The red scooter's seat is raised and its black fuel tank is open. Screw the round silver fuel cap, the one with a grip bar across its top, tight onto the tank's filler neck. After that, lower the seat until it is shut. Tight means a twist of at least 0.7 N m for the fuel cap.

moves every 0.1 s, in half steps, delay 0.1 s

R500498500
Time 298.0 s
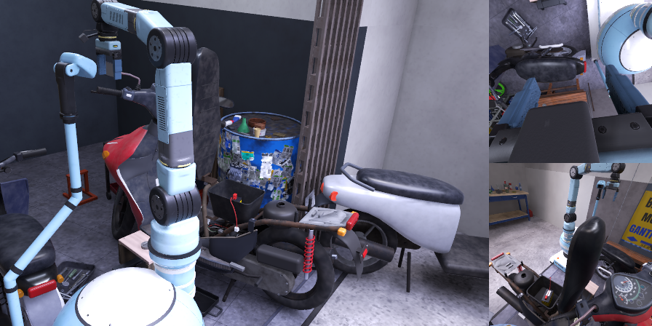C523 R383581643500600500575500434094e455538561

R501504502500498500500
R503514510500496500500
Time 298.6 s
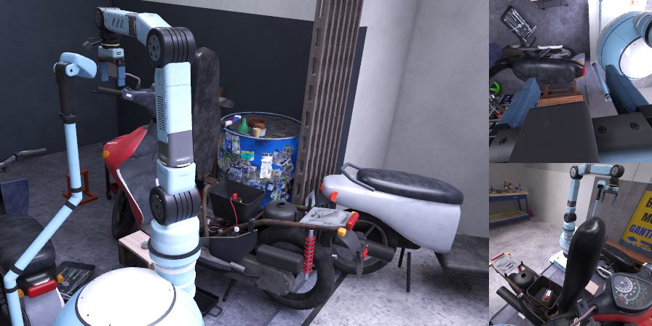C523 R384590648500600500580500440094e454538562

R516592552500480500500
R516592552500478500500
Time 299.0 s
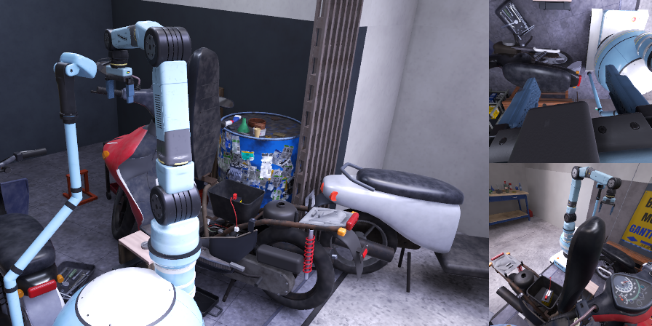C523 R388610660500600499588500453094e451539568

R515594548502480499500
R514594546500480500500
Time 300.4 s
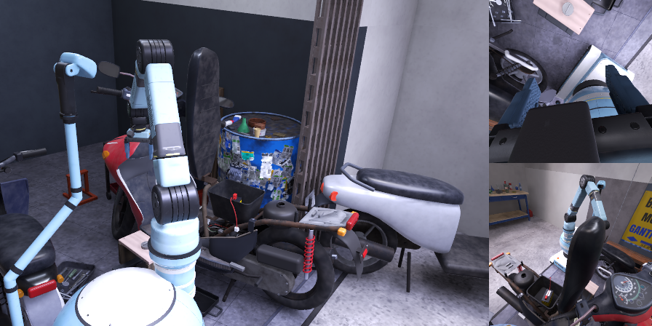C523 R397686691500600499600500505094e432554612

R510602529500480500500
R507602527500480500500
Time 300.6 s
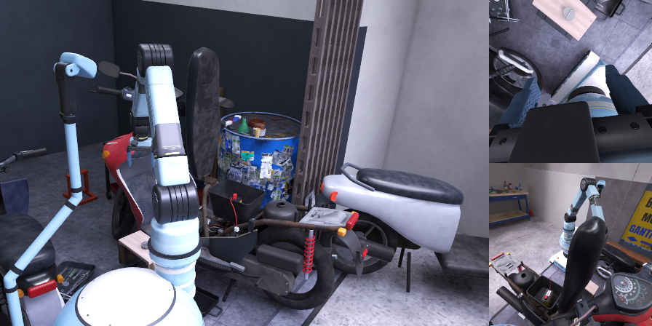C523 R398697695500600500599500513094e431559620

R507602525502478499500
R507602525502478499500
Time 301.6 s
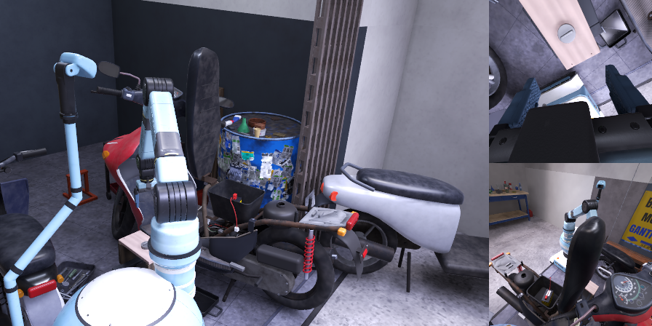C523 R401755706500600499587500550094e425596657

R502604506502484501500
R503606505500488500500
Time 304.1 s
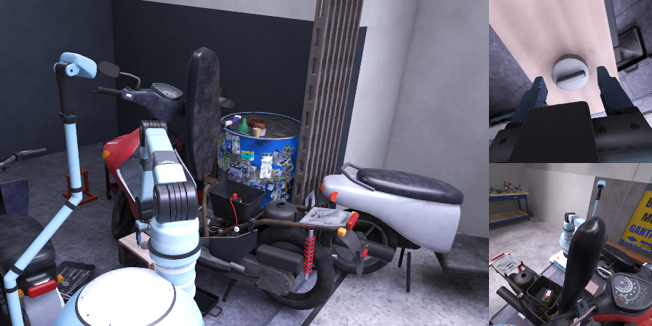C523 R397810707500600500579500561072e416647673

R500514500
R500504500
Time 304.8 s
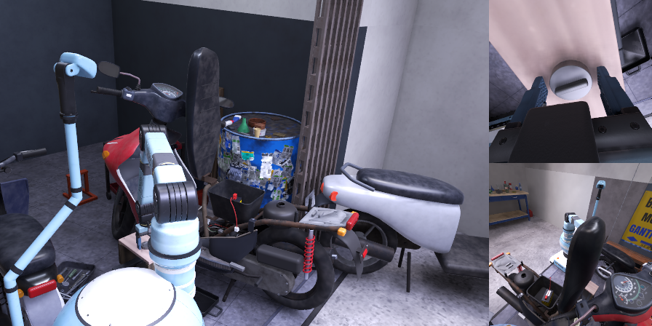C523 R397814707500600500579500561072e416651674

R499496498500500500460
R500498500500500500460
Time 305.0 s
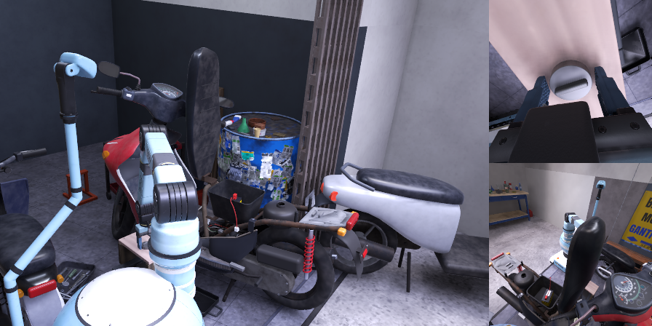C523 R397814707500600500579500561061e416651674

R500498500500500500490
R500498500500500500490
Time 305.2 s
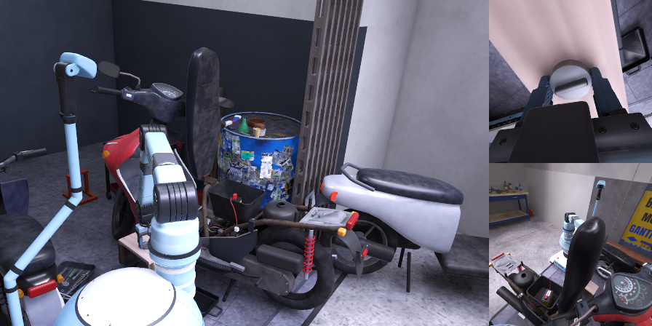C523 R397814707500600500579500561054e416651674

R500498500500500500490
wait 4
R500490500
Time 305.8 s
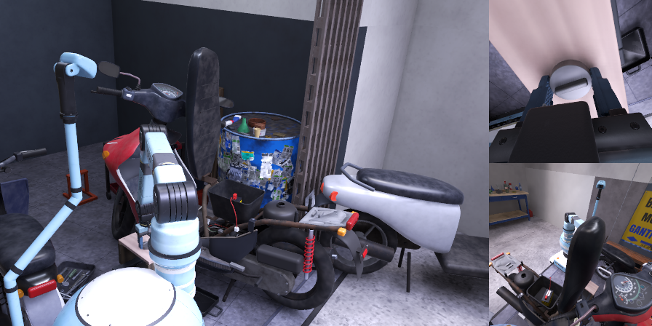C523 R397814707500600500579500561054e416651674

R500478500
R502456501500498500500
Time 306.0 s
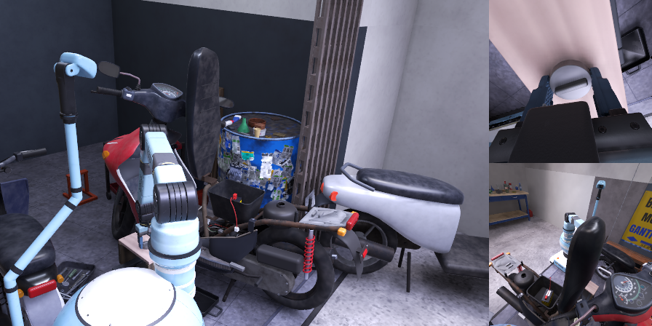C523 R397813707500600500579500561054e416650674

R508438500500496500500
R517418502500494500500
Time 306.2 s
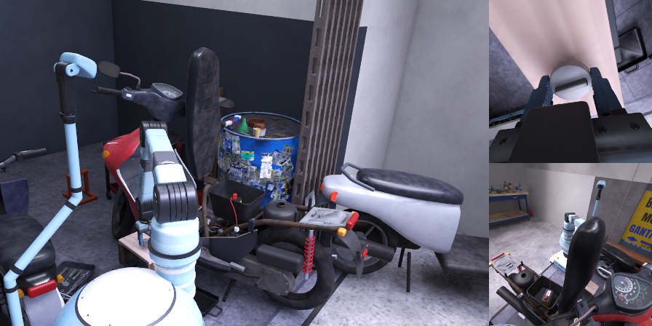C523 R398808707500600500579500562054e417647673

R528408503498490501500
R539402506498486501500
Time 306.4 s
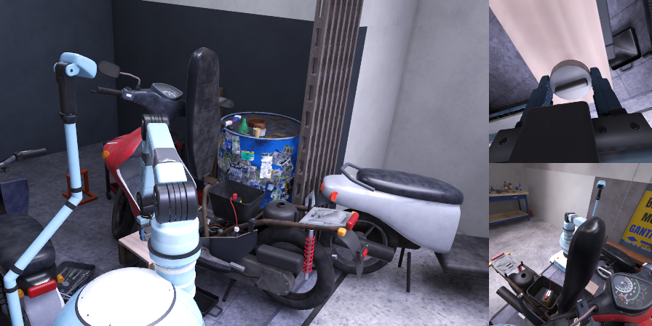C523 R400799707500600500577500564054e418639673

R545400507500484500500
R553402507500484500500
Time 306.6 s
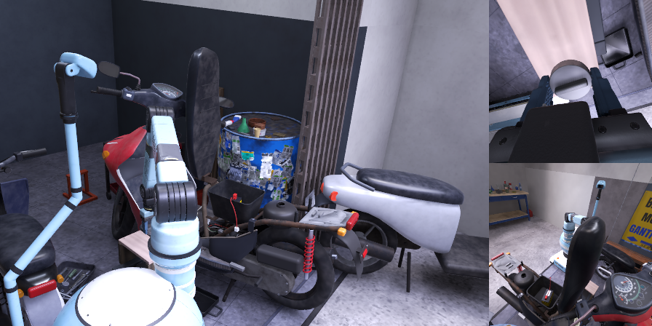C523 R405789708500600500573500568054e424629672

R558406508500484500500e560420484
R565410510498484501500e566426483
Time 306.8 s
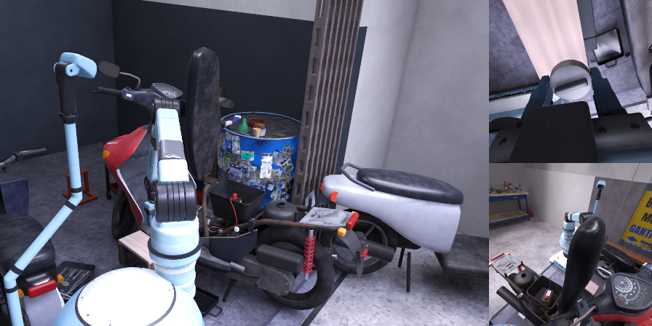C523 R411779709500600500569500572054e430620671

R569414509498484499500e572432481
R577420511499484498500e580438481
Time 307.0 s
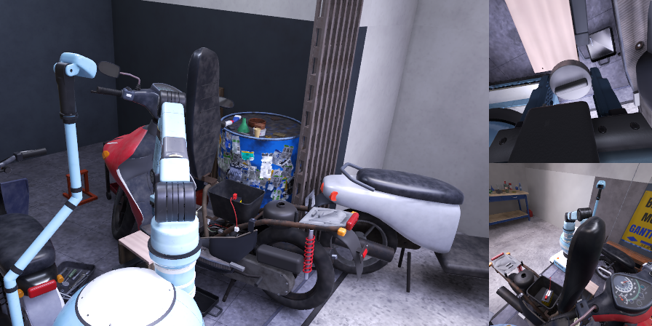C523 R418769710500600500565500576054e437612669

R580424512500482500500e581442479
R584428513500482500500
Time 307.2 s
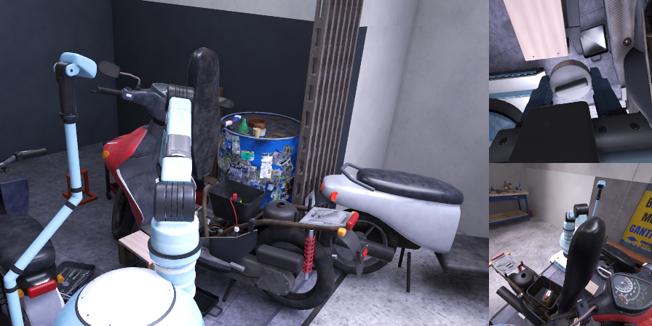C523 R426761711500600500560500580054e445605667

R586432513500484500500
R590438512500484500500
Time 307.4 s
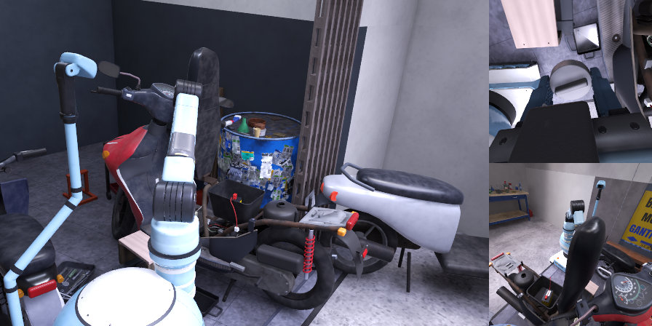C523 R435754713500600500554500584054e454599664

R594444513500484500500
R597448514498484501500
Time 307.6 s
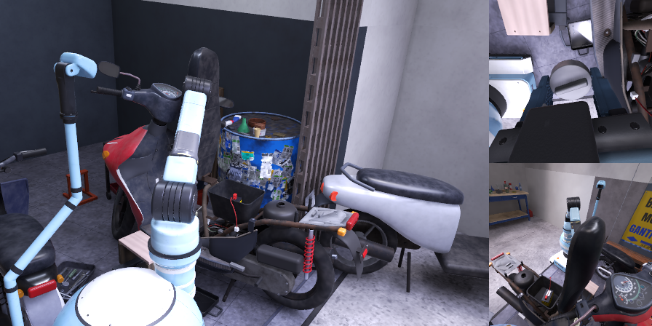C523 R445748714500600500549500587054e463594661

R597452514500484500500
R601456515500484500500
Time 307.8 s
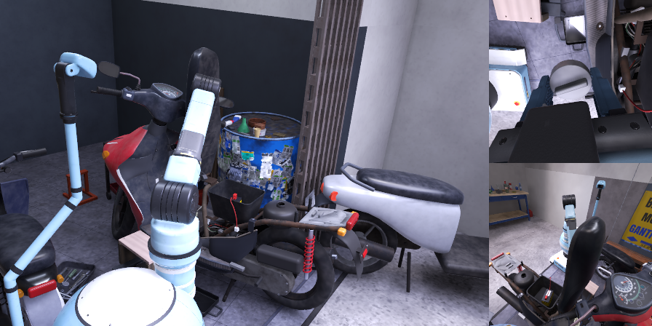C523 R455743716500600500544501590054e472591658

R601460515500484500500
R604466516500484500500
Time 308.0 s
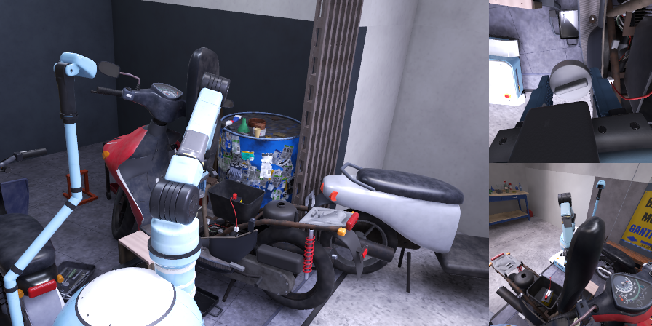C523 R466738717500600500538500592054e481589655

R603468514500484500500
R605470514500484500500
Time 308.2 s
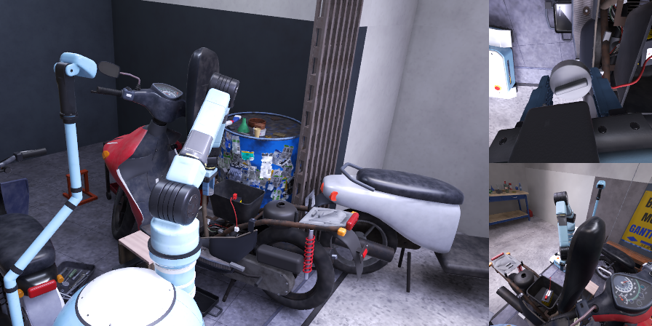C523 R477735719500600500532500595054e489589652

R607474513500484500500
R607476515500484500500
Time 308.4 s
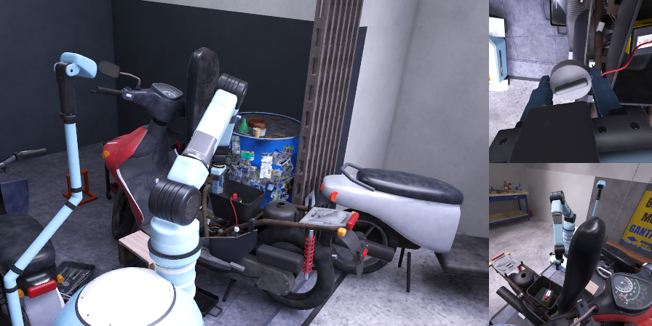C523 R489732721500600500527500596054e497589650

R607480515500484500500
R605482516502484499500
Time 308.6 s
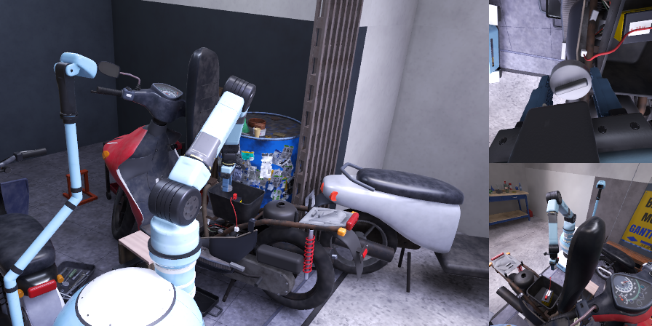C523 R500730722499600499521501598054e505590647

R607486515502484499500
R607486515499484498500
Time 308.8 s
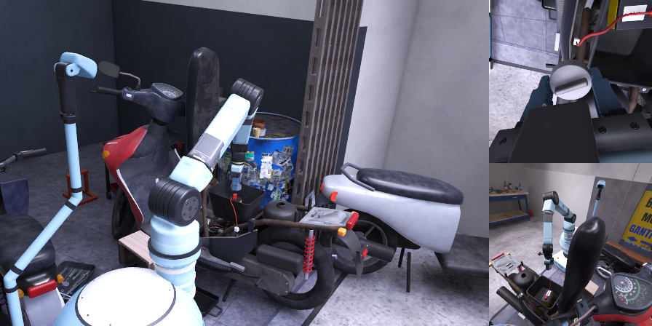C523 R512729724499600500515500599054e512592645

R607490513499484498500
R607490515500484500500
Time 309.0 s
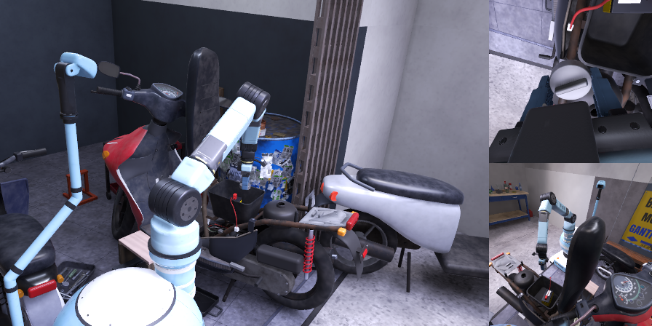C523 R524728726500600499509501600054e518595643

R609492515500484500500
R607494515502488499500
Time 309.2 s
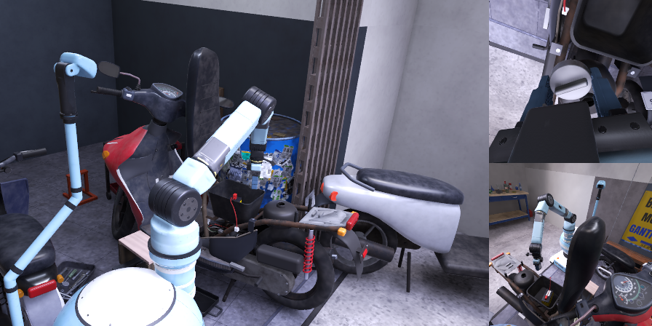C523 R535727727500600499503501600054e524598641

R603496514502492499500
R596496512500494500500
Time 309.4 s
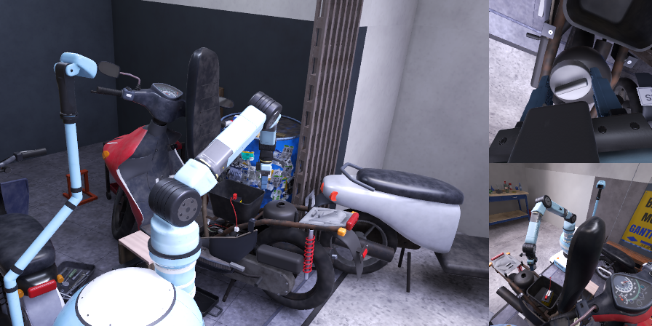C523 R547727729500600500498500600054e530603640

R584498511500496500500
R558498508
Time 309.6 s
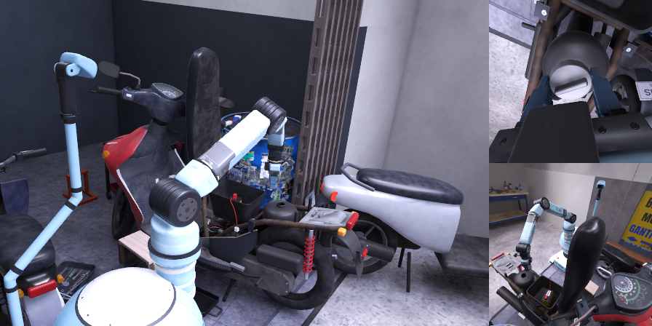C523 R557727730499600499496501600054e534607639

R536498505
R517496502
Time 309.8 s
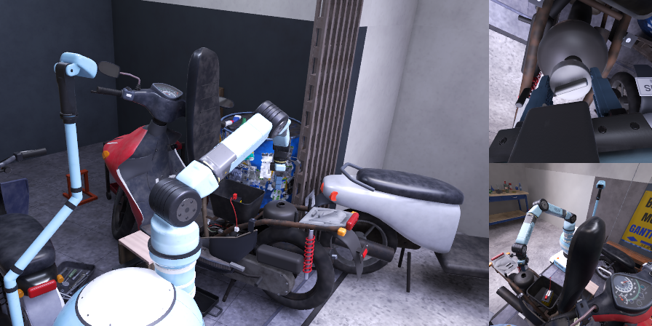C523 R562727731499600499496501600054e537611639

hold
hold
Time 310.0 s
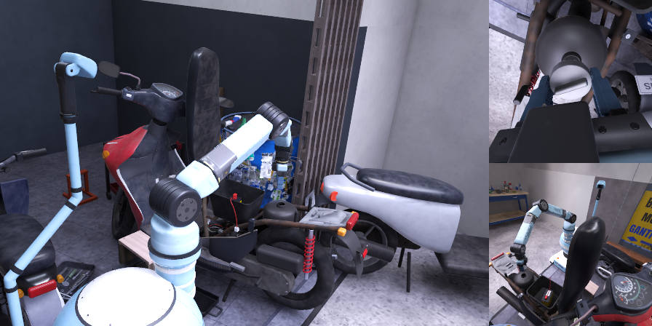C523 R564727732500600500496500600054e538612639

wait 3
R498494499
hold
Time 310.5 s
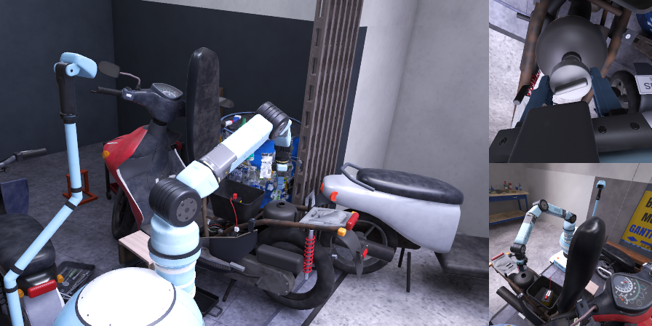C523 R564727732500600500496500600054e538612639

hold
hold
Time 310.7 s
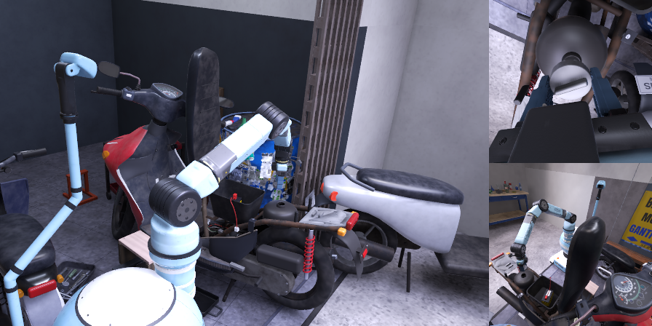C523 R564727731500600500496500600054e537612639

R504506499
R510520499
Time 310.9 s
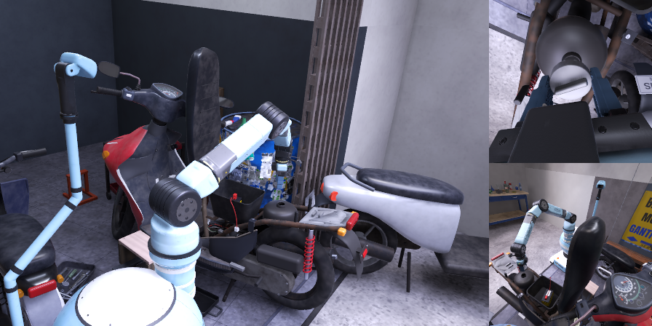C523 R564727732500600500496500600054e537612639

R518542499
R522558498
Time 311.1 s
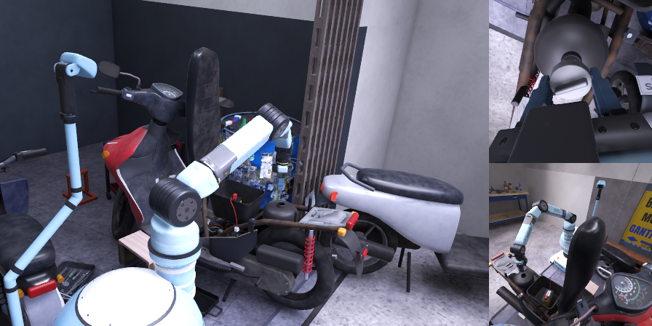C523 R565730732500600500496500600054e538614640

R522564498501498498500
R518560497
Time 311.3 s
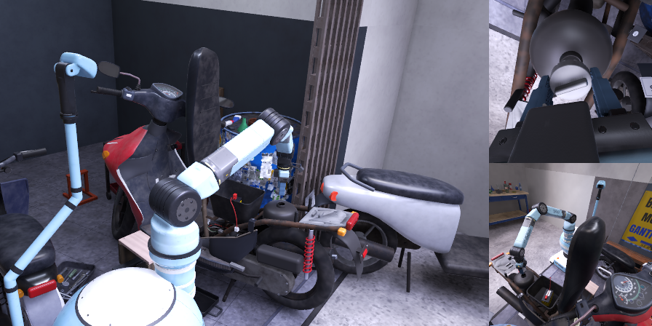C523 R568737731500600499496501600054e540619641

R508552498
R502542499
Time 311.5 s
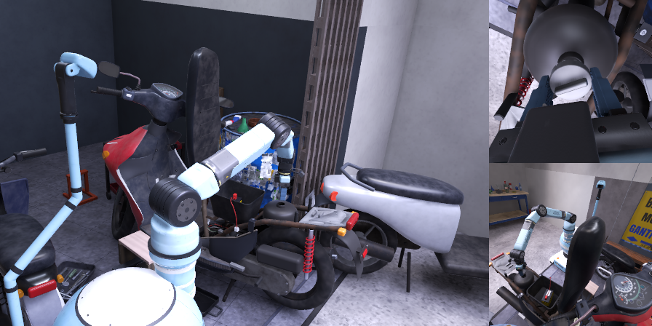C523 R570744731500600500495500600054e541623642

R499532498
R499526498
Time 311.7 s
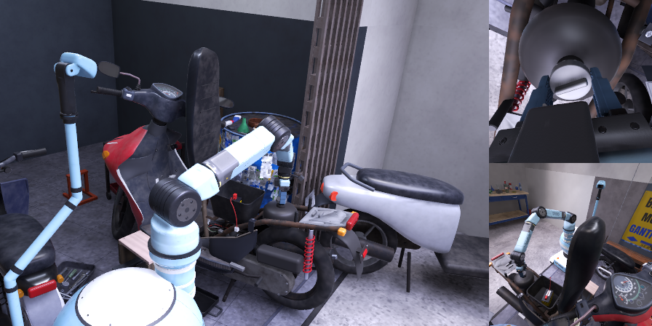C523 R570749731500600500495500600054e541627643

R499520498
R500518500
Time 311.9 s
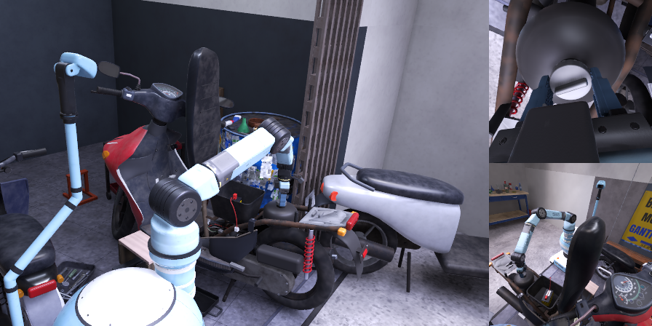C523 R570752731500600500495500600054e542629644

R500510500
R498506499
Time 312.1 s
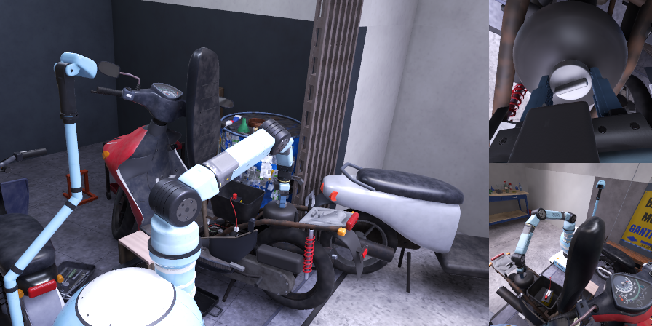C523 R570754731501600500495500600054e542631644

hold
hold
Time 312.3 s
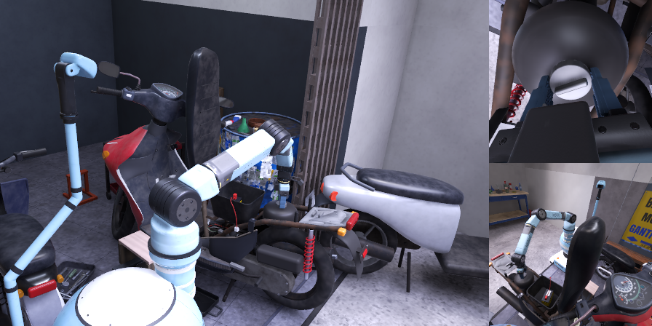C523 R570754731501600500495500600054e542631645

R498500499500508500500
R498502499500524500500
R498502499500542500500
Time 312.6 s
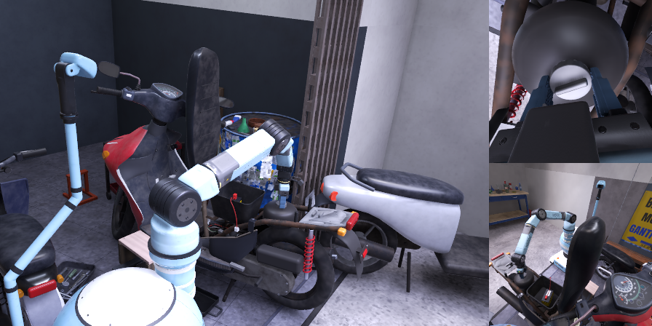C523 R570754731501600500497500600054e542631645

R498502499500562500500
R498502499500572500500
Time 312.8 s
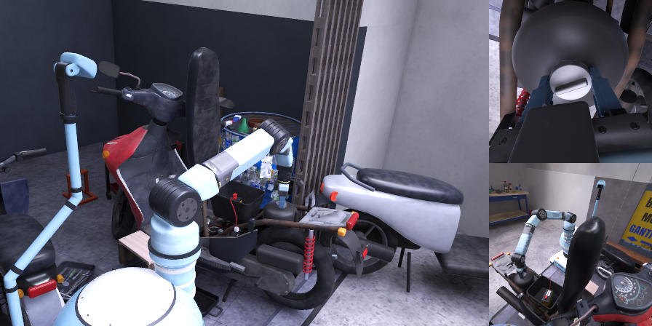C523 R570754731500600500512500599054e541631646

R498504499500576500500
R498504499500576500500
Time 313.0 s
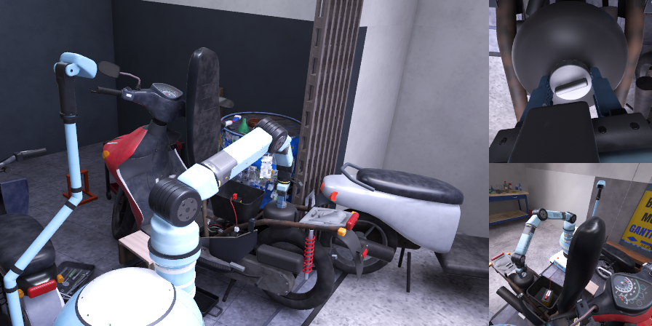C523 R570754731500600500537500593054e538630647

R498502499500576500500
R498502499500578500500
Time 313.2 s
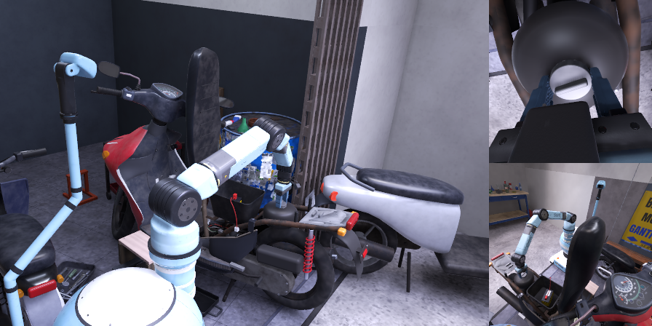C523 R570754731500600500561500579054e536629649

R498502499500578500500
R498502499500576500500
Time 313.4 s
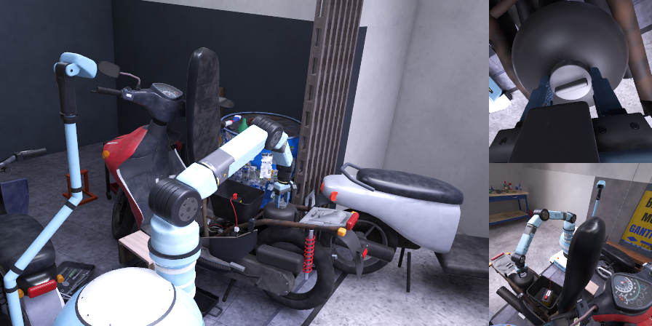C523 R570754731500600500581500559054e534628650

R498504501500576500500
R498502501500576500500
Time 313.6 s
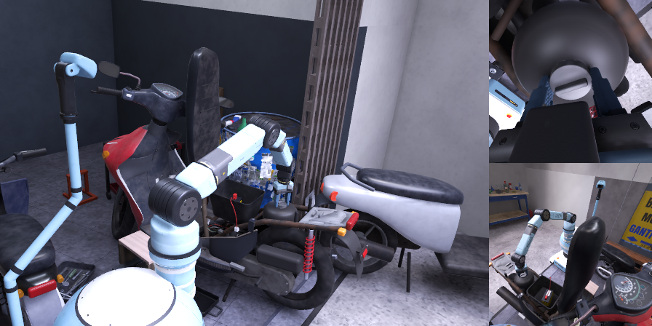C523 R570754731500600500594500534054e531627652

R498502501500576500500
R498502501500578500500
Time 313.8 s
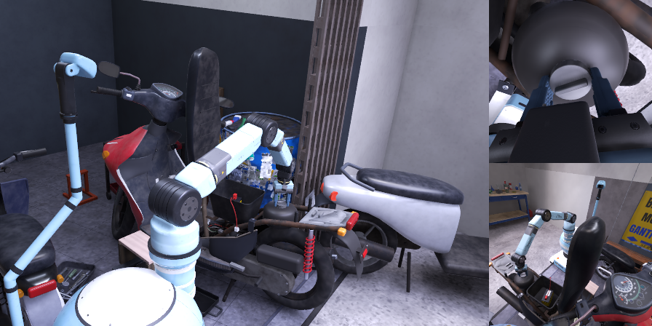C523 R570754731500600500600500507054e529627654

R500502500500578500500
R500502500500576500500
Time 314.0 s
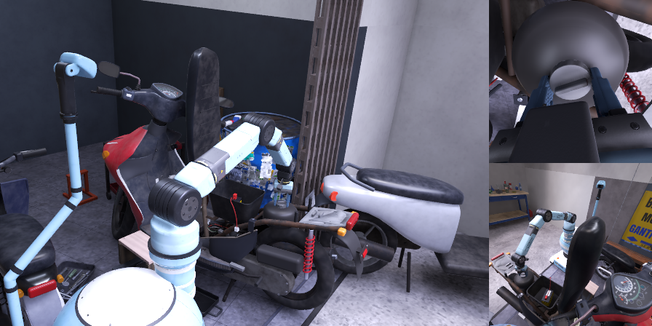C523 R570754731500600500598500479054e526627655

R500502500500576500500
R500502500500578500500
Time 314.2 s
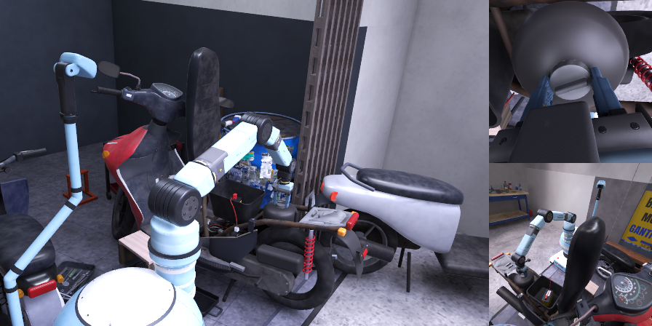C523 R569754731500600500588500453054e524626657

R500500500500578500500
R500502500500576500500
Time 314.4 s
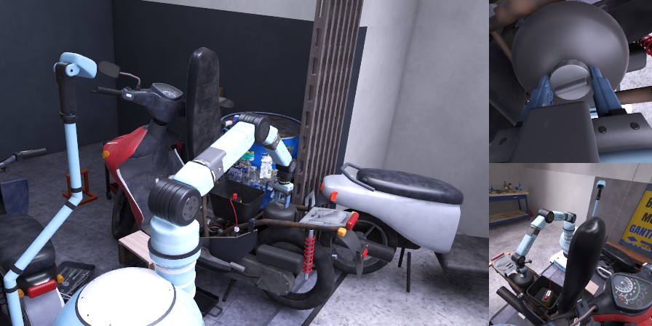C523 R569754731500600500572500430054e521627659

R500502500500572500500
R500502500500562500500
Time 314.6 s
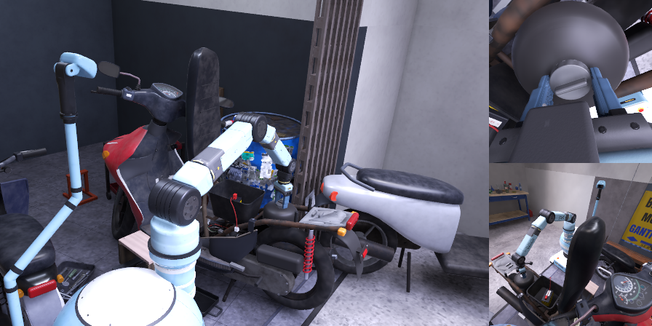C523 R569755731500600500550500413054e519627660

R500502500500552500500
R500500500500542500500
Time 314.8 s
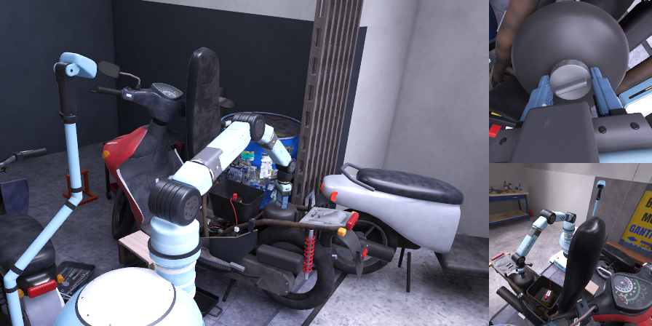C523 R569755731500600500530500405054e517627662

R499500498500532500500
R499500498500522500500
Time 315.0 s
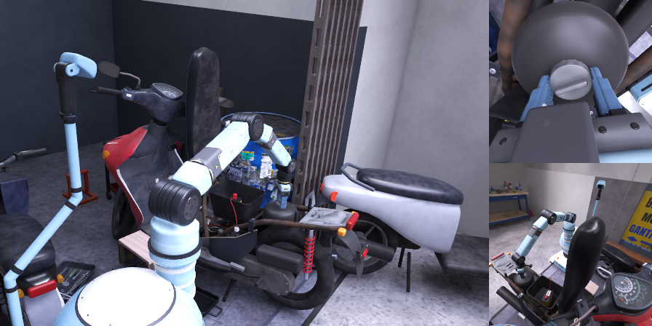C523 R569755731500600500518500402054e516627662

hold
hold
